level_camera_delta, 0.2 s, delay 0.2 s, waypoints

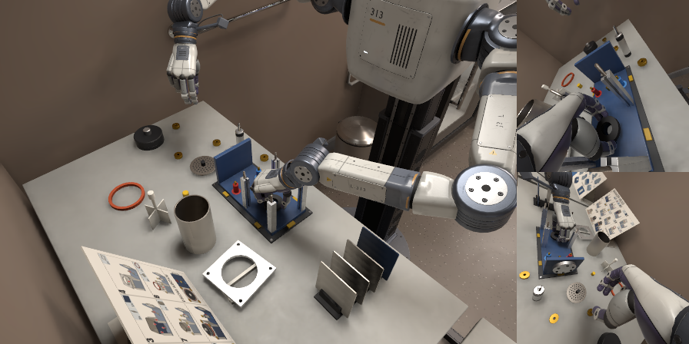R -202 580 879, 0 100 0, -10 0 -100, 28, tips 15 25 124, 23 69 125, 6 68 125, -10 41 66, -21 39 59. L 12 750 631, 0 100 0, 86 0 -51, 44, tips 15 -14 124, 24 -73 126, 7 -73 125, -10 -43 56, -22 -41 51. Base. Camera 1678, -2 71 70, 100 3 0

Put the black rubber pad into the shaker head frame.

R500500500500500500501t500499500i500500500m499501500r500500500l500500500 L501512501500500500486t501486498i499507499m500506499r500501500l501501501 B500501500
